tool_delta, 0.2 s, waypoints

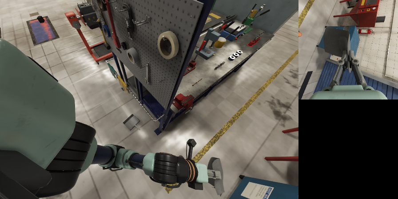R 254 485 -53, 88 46 -13, 45 -89 -7, 3. Base. Head 113 60. Camera 1858, 0 87 50, 100 0 0

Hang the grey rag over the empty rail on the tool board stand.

R501500500500501500497 B393539574 E497500
